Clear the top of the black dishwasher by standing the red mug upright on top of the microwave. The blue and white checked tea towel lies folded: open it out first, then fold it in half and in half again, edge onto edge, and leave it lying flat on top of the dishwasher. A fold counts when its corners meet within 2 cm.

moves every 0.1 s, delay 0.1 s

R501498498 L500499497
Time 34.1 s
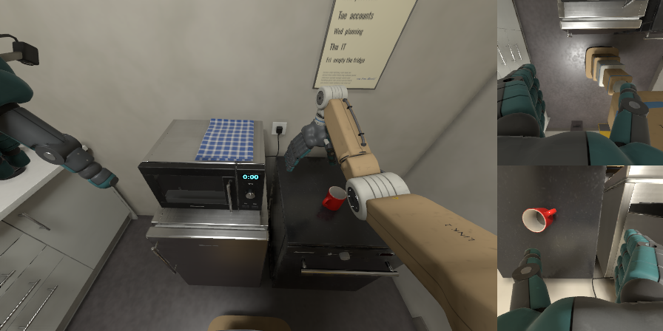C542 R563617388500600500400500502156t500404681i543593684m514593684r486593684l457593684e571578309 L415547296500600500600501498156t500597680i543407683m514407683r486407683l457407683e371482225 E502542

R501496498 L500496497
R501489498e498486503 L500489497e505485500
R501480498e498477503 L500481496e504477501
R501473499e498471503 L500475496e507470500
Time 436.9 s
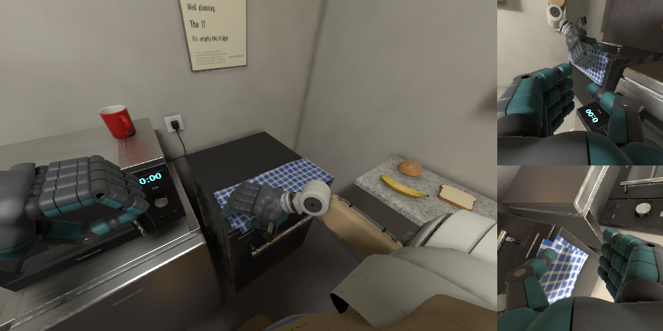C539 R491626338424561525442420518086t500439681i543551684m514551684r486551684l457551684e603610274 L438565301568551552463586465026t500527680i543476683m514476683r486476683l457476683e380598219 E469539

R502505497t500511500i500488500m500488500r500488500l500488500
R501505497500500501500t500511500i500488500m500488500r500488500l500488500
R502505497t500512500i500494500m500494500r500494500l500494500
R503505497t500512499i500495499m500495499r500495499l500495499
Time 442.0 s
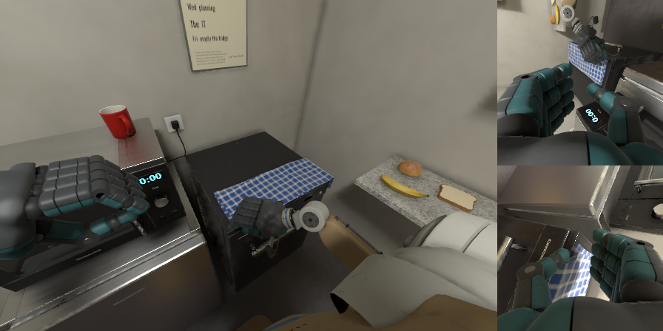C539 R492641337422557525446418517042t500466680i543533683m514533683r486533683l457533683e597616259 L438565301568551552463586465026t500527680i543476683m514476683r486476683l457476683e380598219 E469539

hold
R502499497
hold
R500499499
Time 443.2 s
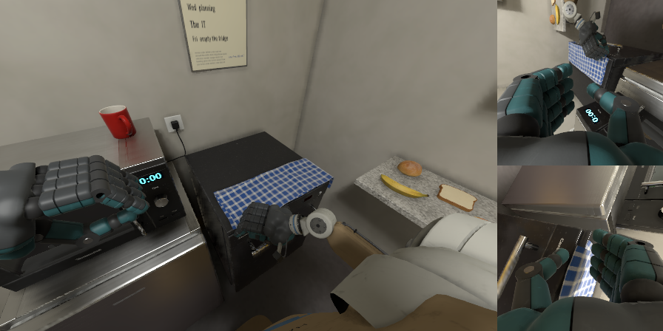C539 R498647336422557525446418517044t500464680i543533683m514533683r486533683l457533683e603612255 L438565301568551553463586465026t500527680i543476683m514476683r486476683l457476683e380598219 E469539

R511507506
R510505505
R506502503
R502500500
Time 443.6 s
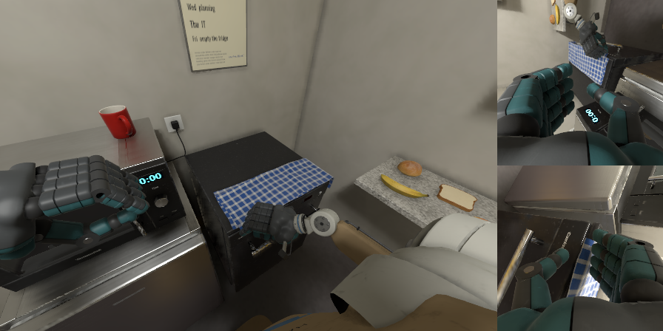C539 R503650339422557525446418517044t500464680i543533683m514533683r486533683l457533683e607609257 L438565301568551553463586465026t500527680i543476683m514476683r486476683l457476683e380598219 E469539

hold
hold
R494498496
R488498495
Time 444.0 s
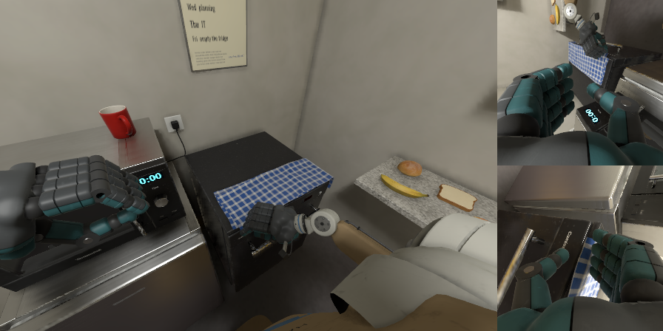C539 R502650339422557525446418517044t500464680i543533683m514533683r486533683l457533683e607608258 L438565301568551552463586465026t500527680i543476683m514476683r486476683l457476683e380598219 E469539

R483498495
R482498497
R484497500
R487496503
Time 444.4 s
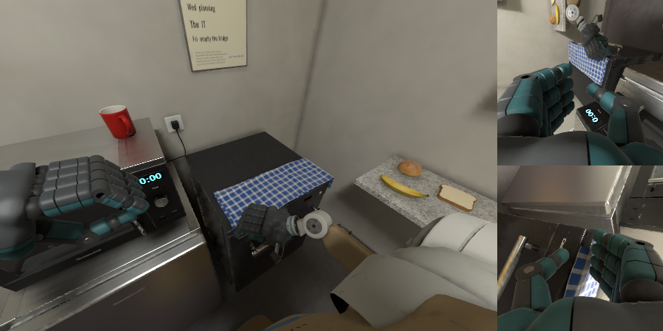C539 R496650337422557526446418517044t500464680i543533683m514533683r486533683l457533683e599614255 L438565301568551552463586465026t500527680i543476683m514476683r486476683l457476683e380598220 E469539

R492495505
R496495505
R498493503
R499492501
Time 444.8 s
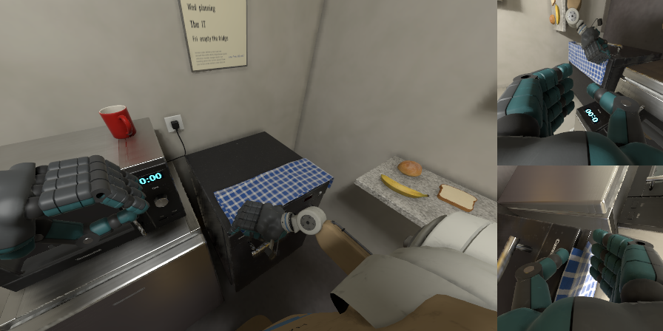C539 R492649339422557525446418517044t500463680i543533683m514533683r486533683l457533683e595617257 L438565301568551553463586465026t500527680i543476683m514476683r486476683l457476683e380598219 E469539

R499491501
R499491501t500501500
R499493501
hold
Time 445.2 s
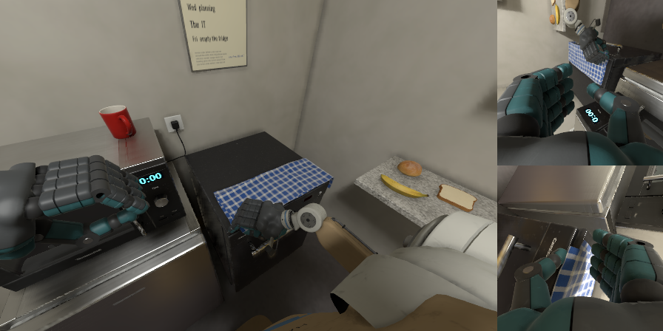C539 R492646340422557525446418518046t500461680i543533683m514533683r486533683l457533683e596617259 L438565301568551553463586465026t500527680i543476683m514476683r486476683l457476683e380598219 E469539

Rt500503500
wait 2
R499495501t500504500
R499492501
R498490501t500505500
R498490501
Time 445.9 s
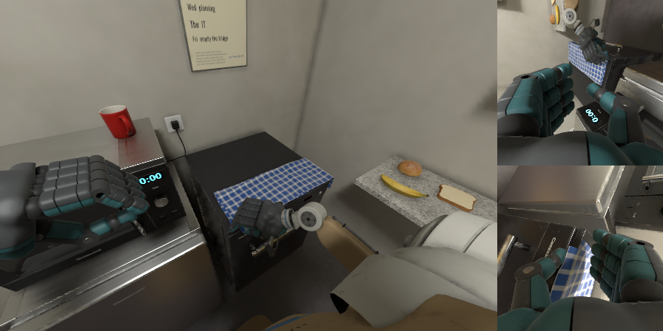C539 R492645340422557525446418518047t500461681i543533683m514533683r486533683l457533683e596616260 L438565301568551553463586465026t500527680i543476683m514476683r486476683l457476683e380598220 E469539

R498490502t500506499
R497489503t500507499
R498491502t500502499
R499492501
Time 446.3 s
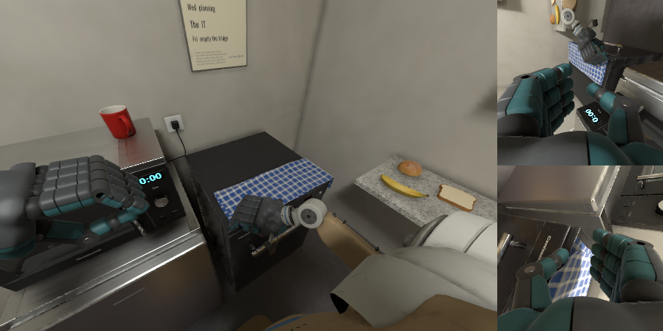C539 R492642341422557525446418518044t500464681i543533683m514533683r486533683l457533683e597616262 L438565301568551553463586465026t500527680i543476683m514476683r486476683l457476683e380598219 E469539

R499494501
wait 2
Rt500504499i500498500m500498500r500498500l500498500
Rt500506500i500496500m500496500r500496500l500496500
Rt500505500i500496500m500496500r500496500l500496500
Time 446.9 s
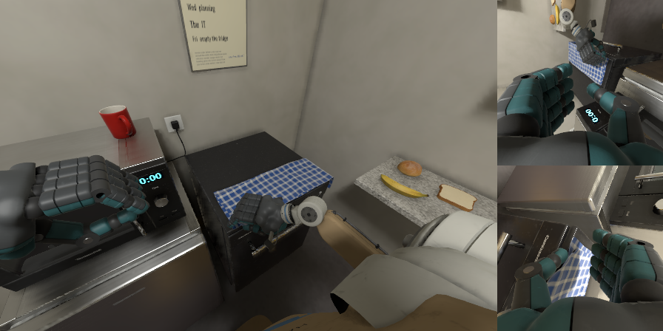C539 R491640341422557525446418518046t500462680i543533683m514533683r486533683l457533683e598615264 L438565301568551553463586465026t500527680i543476683m514476683r486476683l457476683e380598219 E469539

Rt500505500i500496500m500496500r500496500l500496500
R499498500t500506499i500496500m500496500r500496500l500496500
Ri500496500m500496500r500496500l500496500
Ri500496500m500496500r500496500l500496500
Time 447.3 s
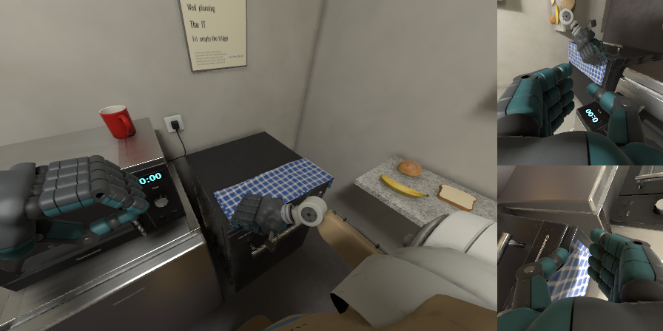C539 R491640341422557525446418518040t500462681i543528683m514528683r486528683l457528683e598615264 L438565301568551553463586465026t500527680i543476683m514476683r486476683l457476683e380598220 E469539

Ri500496500m500496500r500496500l500496500
Ri500496500m500496500r500496500l500496500
Ri500496500m500496500r500496500l500496500
Ri500496500m500496500r500496500l500496500
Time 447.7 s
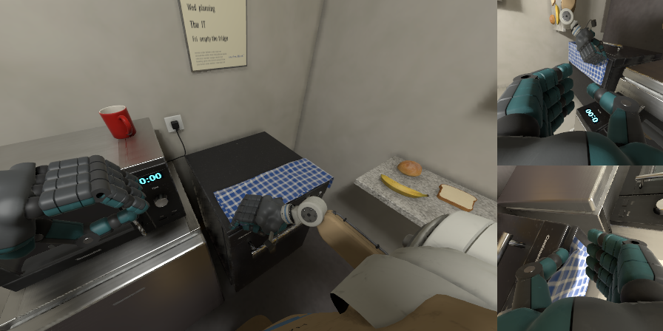C539 R491641341422557525446418518035t500463681i543523683m514523683r486523683l457523683e598615263 L438565301568551552463586465026t500527680i543476683m514476683r486476683l457476683e380598220 E469539

Rt500502499i500496500m500496500r500496500l500496500
Rt500501499i500496500m500496500r500496500l500496500
Ri500496500m500496500r500496500l500496500
Rt500501500i500496500m500496500r500496500l500496500
Rt500501500i500496500m500496500r500496500l500496500
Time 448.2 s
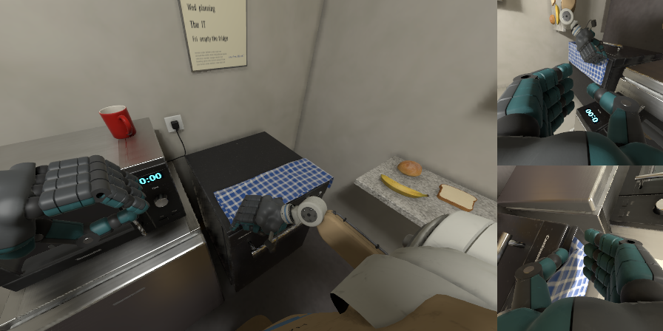C539 R491640341422557525446418518029t500462680i543517683m514517683r486517683l457517683e598615263 L438565301568551553463586465026t500527680i543476683m514476683r486476683l457476683e380598220 E469539

Rt500501500i500496500m500496500r500496500l500496500
Rt500501500i500496500m500496500r500496500l500496500
Ri500496500m500496500r500496500l500496500
Ri500496500m500496500r500496500l500496500
Ri500496500m500496500r500496500l500496500
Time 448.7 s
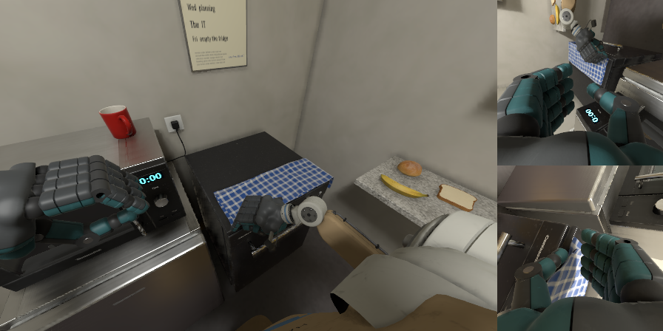C539 R491640341422557525446418518024t500462680i543512683m514512683r486512683l457512683e598615263 L438565301568551553463586465026t500527680i543476683m514476683r486476683l457476683e380598220 E469539

Ri500496500m500496500r500496500l500496500
Rt500501500i500496500m500496500r500496500l500496500
Ri500496500m500496500r500496500l500496500
Ri500501500m500501500r500501500l500501500
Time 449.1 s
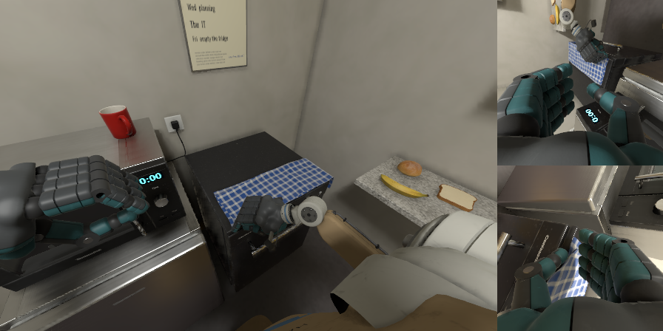C539 R491640341422557525446418518020t500461680i543507683m514507683r486507683l457507683e598615263 L438565301568551553463586465026t500527680i543476683m514476683r486476683l457476683e380598220 E469539

Rt500507498i500499499m500499499r500499499l500499499
Rt500515496i500496498m500496498r500496498l500496498
Rt500523494i500492497m500492497r500492497l500492497
Rt500523493i500493497m500493497r500493497l500493497
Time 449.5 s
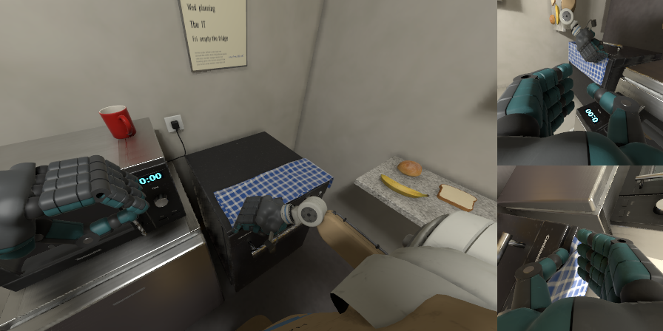C539 R492641341422557525445418518013t500465679i543504682m514504682r486504682l457504682e598615263 L438565301568551552463586465026t500527680i543476683m514476683r486476683l457476683e380598219 E469539

Ri500495498m500495498r500495498l500495498
Rt500517495i500496499m500496499r500496499l500496499
R497497502i500496499m500496499r500496499l500496499
R502500499t500506499i500497500m500497500r500497500l500497500
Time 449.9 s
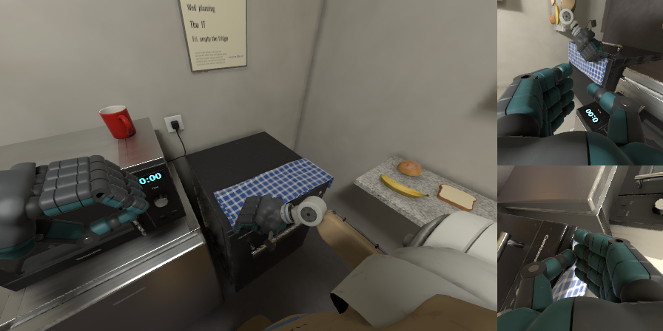C539 R491640341422557525446418518000t500479676i543499680m514499680r486499680l457499680e598615264 L438566301568551552463586465026t500527680i543476683m514476683r486476683l457476683e380598220 E469539

R503500497t500501501i500499501m500499501r500499501l500499501
R503500497t500499501i500500501m500500501r500500501l500500501
R502501498t500501500
R502501499t500501500
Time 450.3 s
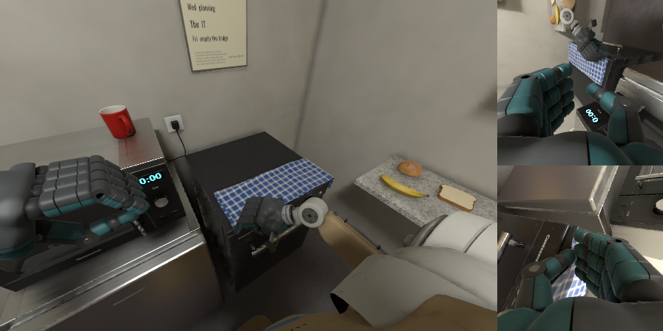C539 R492641341422557525446418517000t500478677i543499682m514499682r486499682l457499682e599615263 L438565301568551553463586465026t500527680i543476683m514476683r486476683l457476683e380598219 E469539

R502501499
R502500498
R502501498
R502501498t500504499i500499499m500499499r500499499l500499499
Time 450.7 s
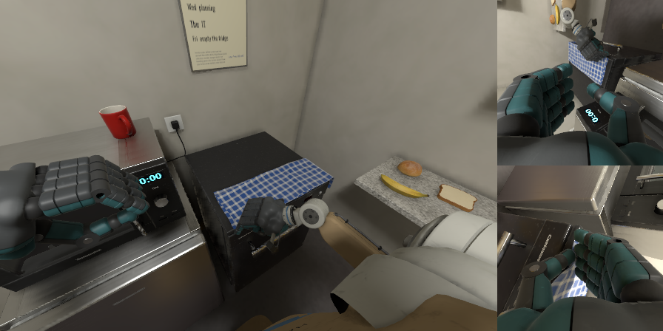C539 R493642341422557525446418517000t500478677i543499682m514499682r486499682l457499682e599614262 L438565301568551552463586465026t500527680i543476683m514476683r486476683l457476683e380598219 E469539

R503502499t500502500
R503502499t500504499i500498499m500498499r500498499l500498499
R502502499t500506499i500497499m500497499r500497499l500497499
R502502499t500508497i500496498m500496498r500496498l500496498
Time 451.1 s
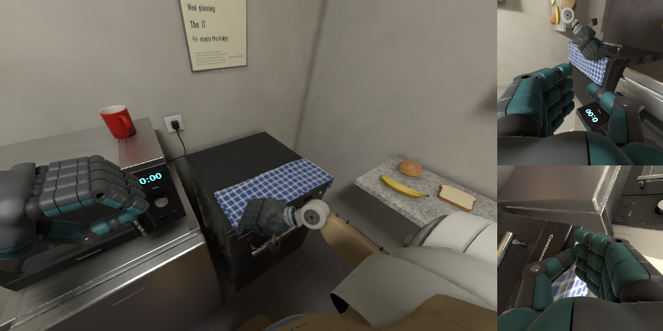C539 R494642340421556525446417517000t500480677i543500682m514500682r486500682l457500682e600614262 L438565301568551553463586465026t500527680i543476683m514476683r486476683l457476683e380598220 E469539

R502502499t500509497i500495498m500495498r500495498l500495498
R502502499t500511495i500494497m500494497r500494497l500494497
R502502499t500511496
hold
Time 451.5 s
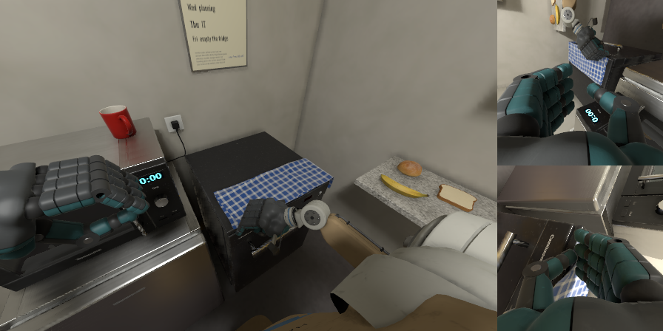C539 R494643340421556526446417517000t500481677i543500682m514500682r486500682l457500682e600614261 L438566301568551553463586465026t500527680i543476683m514476683r486476683l457476683e380598220 E469539

hold
hold
R501494500
R500487501
R498480503t500509497i500495498m500495498r500495498l500495498
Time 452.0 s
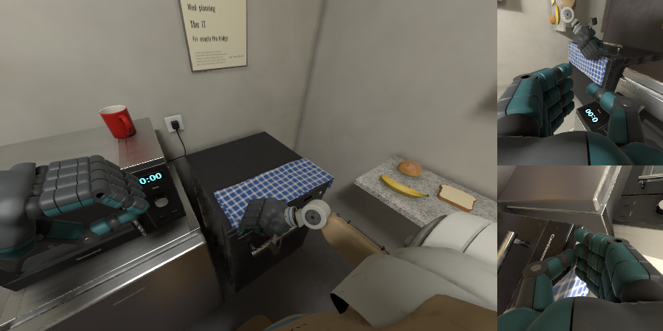C539 R494642340422557525446418517000t500481677i543500682m514500682r486500682l457500682e601613262 L438565301568551553463586465026t500527680i543476683m514476683r486476683l457476683e380598220 E469539

R497479503t500504499i500497499m500497499r500497499l500497499
R497477504t500499501i500499500m500499500r500499500l500499500
R497477505
R496477506t500501500i500498499m500498499r500498499l500498499
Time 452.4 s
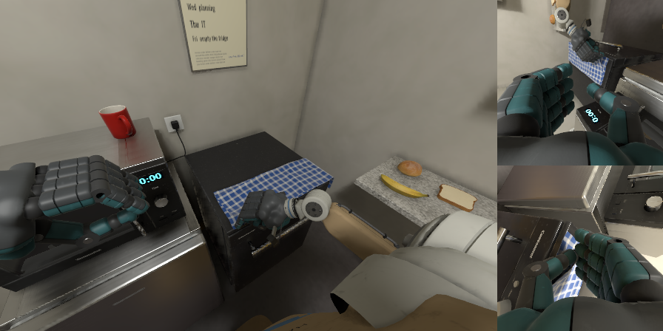C539 R493633342422557525446418517000t500480677i543500683m514500683r486500683l457500683e604610269 L438565301568551553463586465026t500527680i543476683m514476683r486476683l457476683e380598219 E469539

R496478507t500501500i500499499m500499499r500499499l500499499
R495478507
R495478507t500503499i500498499m500498499r500498499l500498499
R496482507t500502499
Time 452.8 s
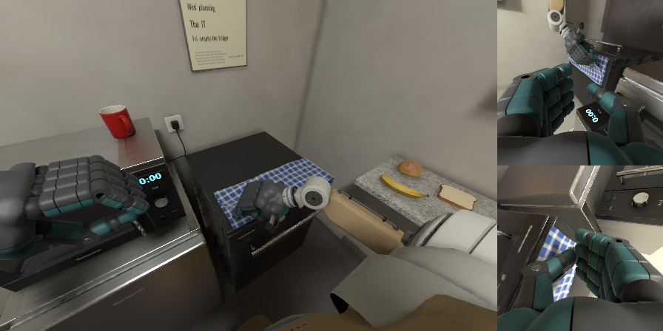C539 R491624346422557525446418517000t500480678i543501682m514501682r486501682l457501682e607605279 L438565301568551553463586465026t500527680i543476683m514476683r486476683l457476683e380598219 E469539

R497486506
R498491503t500501499i500499499m500499499r500499499l500499499
Rt500501500
R500498498501500501500
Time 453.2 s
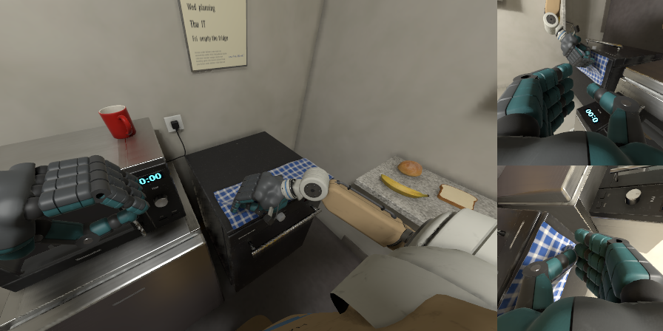C539 R490620348422557525446418517000t500480677i543500682m514500682r486500682l457500682e608602285 L438565301568551553463586465026t500527680i543476683m514476683r486476683l457476683e380598219 E469539

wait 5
R500498499
hold
hold
hold
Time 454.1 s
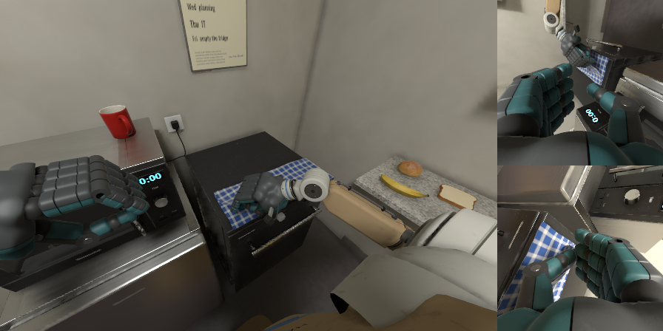C539 R490620348421556526447417517000t500479678i543500682m514500682r486500682l457500682e608602285 L438565301568551552463586465026t500527680i543476683m514476683r486476683l457476683e380598219 E469539

R499492503
R498485508
R497481512
R496481513
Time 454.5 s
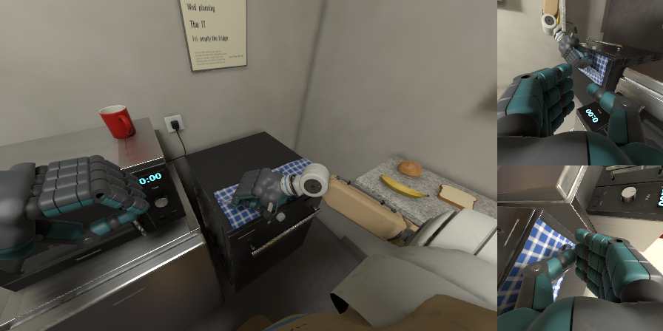C539 R489616350421556525447417517000t500479678i543500682m514500682r486500682l457500682e609600289 L438565301568551553463586465026t500527680i543476683m514476683r486476683l457476683e380598219 E469539

R495481513
R495481513
R495482513
R494484513
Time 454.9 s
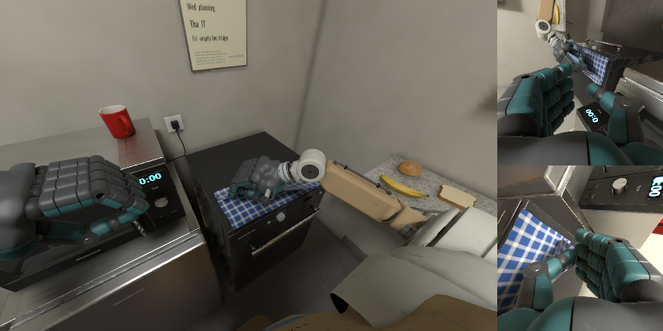C539 R487609357421556525446417517000t500479678i543500682m514500682r486500682l457500682e608595298 L438565301568551553463586465026t500527680i543476683m514476683r486476683l457476683e380598219 E469539

R494486512
R495489510
R497493505
hold
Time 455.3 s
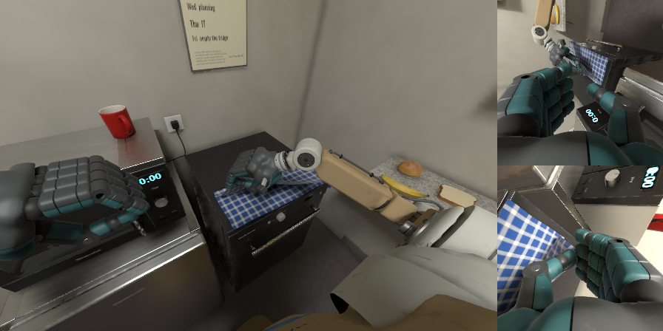C539 R485604362421556525446417517000t500479678i543500682m514500682r486500682l457500682e605593305 L438565300568551553463586465026t500527680i543476683m514476683r486476683l457476683e380598219 E469539

R500497498
hold
hold
hold
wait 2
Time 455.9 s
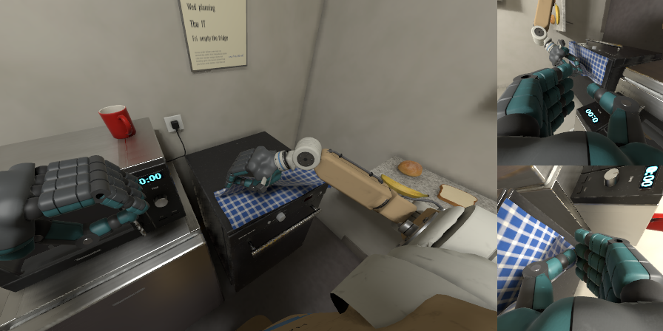C539 R485604362421556526447417517000t500479678i543500682m514500682r486500682l457500682e605593305 L438565300568551552463586465026t500527680i543476683m514476683r486476683l457476683e380598219 E469539

hold
R497498497
R495498496
R493498495
R492498495
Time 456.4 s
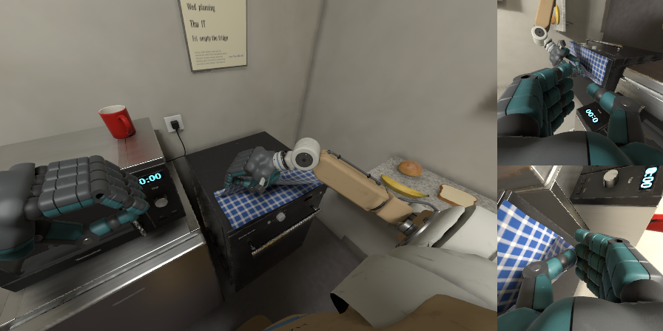C539 R483604361421556526447417517000t500479678i543500682m514500682r486500682l457500682e603595305 L438565300568551552463586465026t500527680i543476683m514476683r486476683l457476683e380598219 E469539

R492498495
R493498495
R494498495
R495498496
